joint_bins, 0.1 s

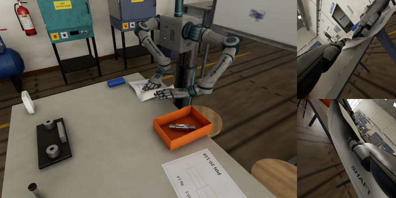R joints 94 -20 62 74 20 67 -103, 506 286 836, 32 6 -95, 84 44 31, 26, tips 55 105 74, 27 141 91, 4 150 97, -17 142 93, -40 120 81. L joints 104 90 56 81 -2 -56 -80, 522 448 869, 32 -27 -91, -64 65 -41, 26, tips 55 -104 74, 27 -141 91, 4 -150 97, -17 -142 92, -40 -120 81. Torso joints 773. Camera 1102 1032 1492, -48 -65 -59, -80 60 -2

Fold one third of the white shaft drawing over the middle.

128 127 128 127 128 128 128 58 128 128 128 128 128 128 128 128 128 128 128 128 128 128 128 129 132 129 138 120 135 131 72 128 128 128 128 128 128 128 128 128 128 128 128 128 128 128 128
